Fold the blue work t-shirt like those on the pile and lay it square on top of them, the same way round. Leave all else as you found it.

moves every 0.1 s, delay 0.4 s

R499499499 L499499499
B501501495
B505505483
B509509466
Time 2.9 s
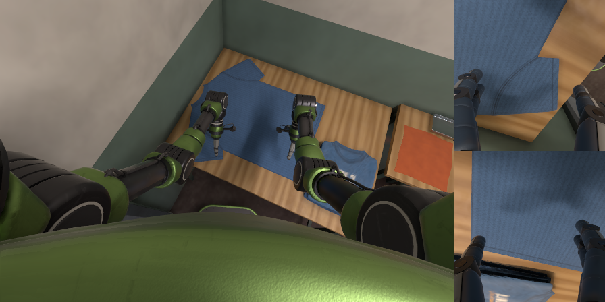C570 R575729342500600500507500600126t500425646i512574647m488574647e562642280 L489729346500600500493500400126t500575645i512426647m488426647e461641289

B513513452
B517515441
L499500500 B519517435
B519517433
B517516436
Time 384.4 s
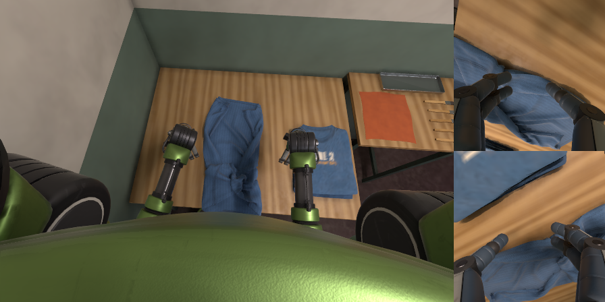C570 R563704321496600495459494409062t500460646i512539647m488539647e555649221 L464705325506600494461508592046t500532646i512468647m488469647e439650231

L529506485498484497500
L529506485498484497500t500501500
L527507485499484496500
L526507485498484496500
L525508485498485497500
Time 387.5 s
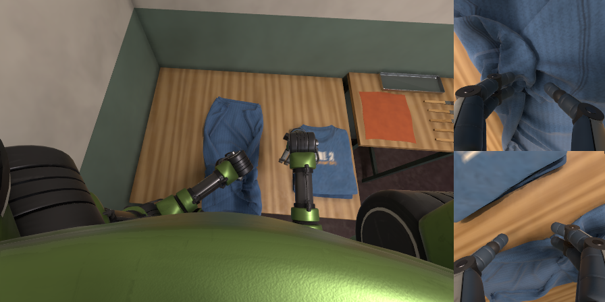C570 R563704321496600495459494409062t500460646i512539647m488539647e555649221 L506727302519598498407519531042t500530646i512471647m488471647e444651247

hold
hold
hold
hold
L502500499t500495500i500506500m500505500
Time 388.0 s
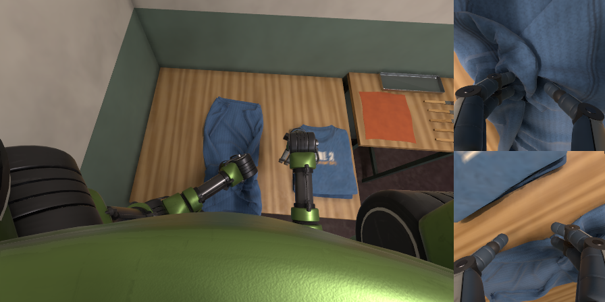C570 R563704321496600495459494409062t500460646i512539647m488539647e555649221 L507731301515599498406515530042t500530646i512471647m488471647e447651250

L504501498
L506501498t500495500i500506500m500505500
L506501498t500495500i500506500m500505500
Lt500495500m500505500
Lt500494499i500505499m500504499
Lt500485495i500512496m500512497
Lt500480491i500517493m500516494
Lt500487495i500511496m500511497
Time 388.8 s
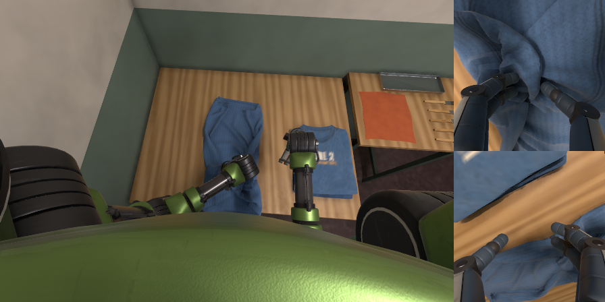C570 R563704321496600495459494409062t500460646i512539647m488539647e555649221 L510732301515599498406515530029t500524646i512479647m488477647e448651250

Lt500497500i500503500m500503500
Lt500504503i500499502m500498502
Lt500505503i500498502m500497502
hold
Lt500503502m500498501
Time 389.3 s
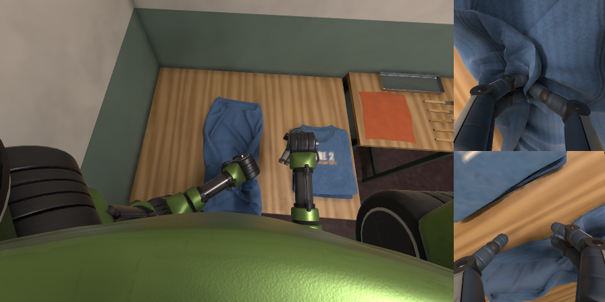C570 R563704321496600495459494409062t500460646i512539647m488539647e555649221 L510732301515599498406515530000t500507641i512492643m488491644e448651251

Lt500503502i500498501m500498501
Lm500498501
hold
L500500498t500493498i500505499m500505499
L502500498t500485493i500512496m500512496
L503500498t500478488i500518492m500518492
L503499498t500482490i500516493m500516493
L502500498
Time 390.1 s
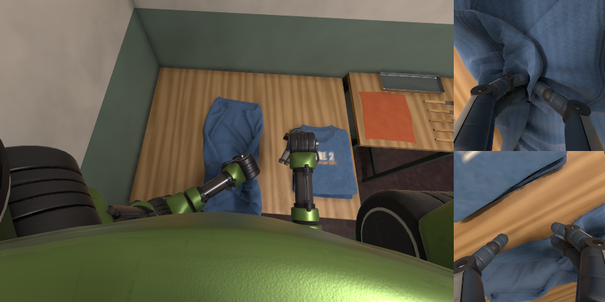C570 R563704321496600495459494409062t500460646i512539647m488539647e555649221 L510732301515599498406515530007t500512644i512490645m488488646e448651250

Lm500513494
Li500515493
hold
hold
hold
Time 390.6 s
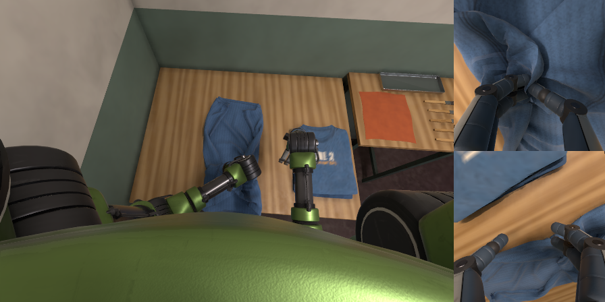C570 R563704321496600495459494409062t500460646i512539647m488539647e555649221 L511732300515599498406515530000t500506642i512495644m488495644e449651251

hold
L497496499501498500500
L495492499502496500500
L492488499502495499500
L491487499502494499500
L490486499502493499500
L490486500502493500500
L492487500502494500500
L494489500502495500500
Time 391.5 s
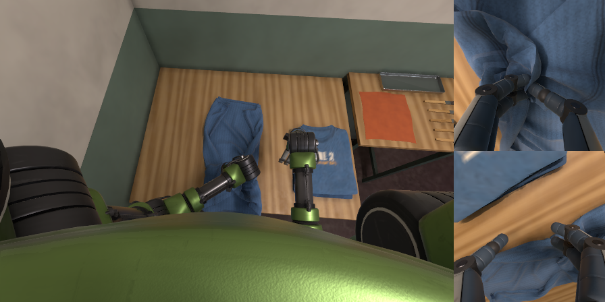C570 R563704321496600495459494409062t500460646i512539647m488539647e555649221 L509729300516599501404515525000t500506642i512495644m488495644e446651249

L496494499
L498497499
L499499499
hold
hold
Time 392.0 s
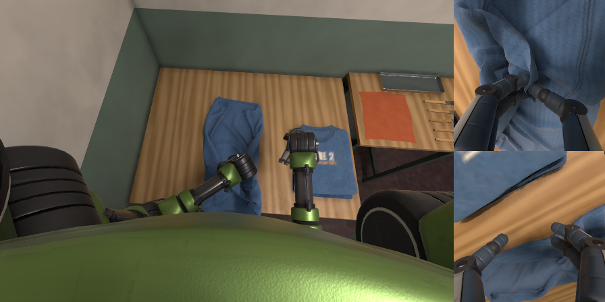C570 R563704321496600495459494409062t500460646i512539647m488539647e555649221 L505723300516599506403515517000t500506642i512495644m488495644e443651247

L497500498500497500500
L495500498501495500500
L493500497502492499500
L492501496502491499500
L491502495502490499500
L490503495502489499500t500482491
L490503495502488499500
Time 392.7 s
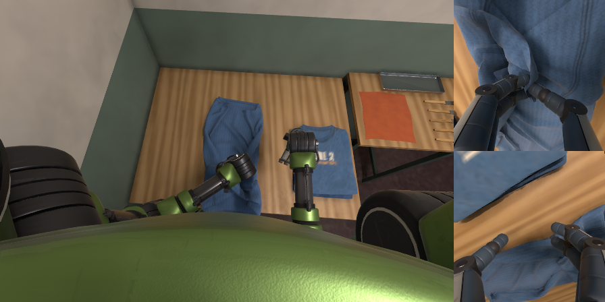C570 R563704321496600495459494409062t500460646i512539647m488539647e555649221 L504723300516598507402515513000t500506642i512495644m488495644e442651246

L490503496502487499500t500482490
L490504495502487499500i500516492m500514493
L490505495501487499500
L490506495501488498500
L491507495500488498500
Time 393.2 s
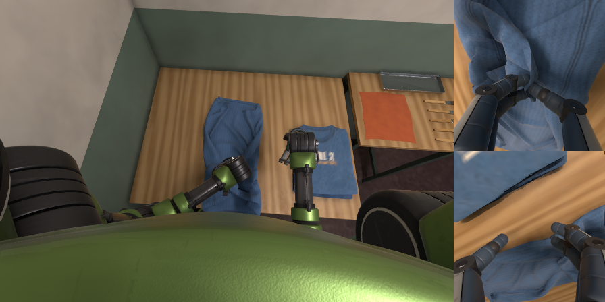C570 R563704321496600495459494409062t500460646i512539647m488539647e555649221 L500725298516598513401516496000t500506642i512494645m488494644e438651244

L491507495500489498500
L492507495500489498500
L493507495500490498500
L494507496500491498500
L494506496499492498500
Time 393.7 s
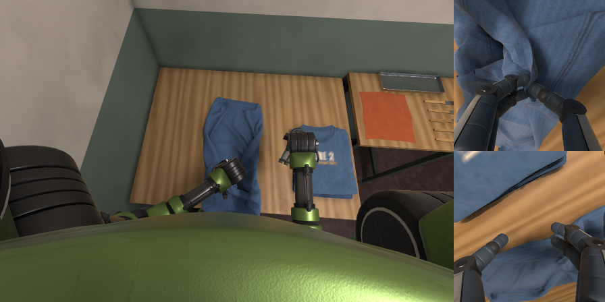C570 R563704321496600495459494409062t500460646i512539647m488539647e555649221 L496727297515597517405519477000t500506642i512494645m488494644e436651242

L495505497499493499500
L497503498500496499500
hold
hold
L500500499
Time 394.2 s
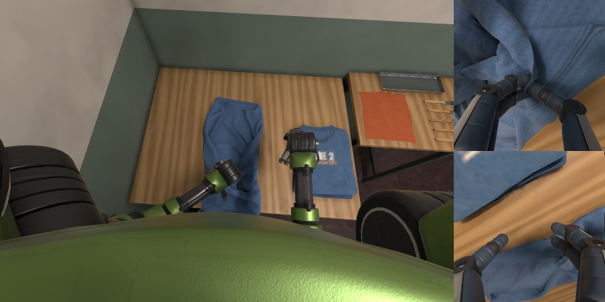C570 R563704321496600495459494409062t500460646i512539647m488539647e555649221 L493730295515597519410522463000t500506642i512494645m488494644e434650240

hold
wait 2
L500502500t500487492i500512494m500510495
L500504500t500505500i500494500m500493501
Lt500522503i500477502m500476502
Lt500530504i500470502m500468503
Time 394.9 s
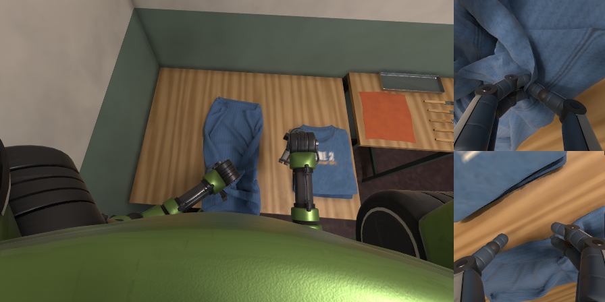C570 R563704321496600495459494409062t500460646i512539647m488539647e555649221 L493731295515597520411522461000t500506642i512494645m488494644e434650240

Lt500530503i500473502m500473502
Lt500517501i500484500
hold
hold
R498499499 L500498499500501500500
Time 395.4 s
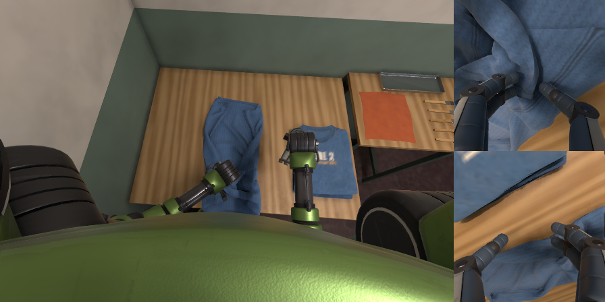C570 R563704321496600495459494409062t500460646i512539647m488539647e555649221 L493732295515597520411522461048t500533646i512469647m488467647e434650240

R497500499 L500496499501502501500
R496500498501500500500 L500494499501503501500
R496500498 L499493499501503501500
R495500498501499500500 L500491500501504501500
R494500499501499500500 L500491500501504501500
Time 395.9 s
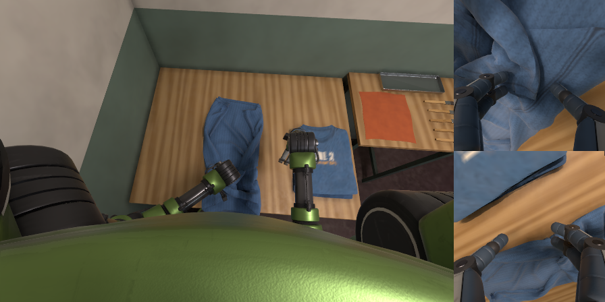C570 R563704321496600495459494409062t500460646i512539647m488539647e555649221 L493732295515597520410522462061t500540646i512461647m488461647e434650240

R494500499 L500491500501505501500
R494499499501500500500 L499490500501505501500
R494499498502500500500 L499489500501505501500
R493499498 L499489500501505501500
R493500498 L500489500501505501500
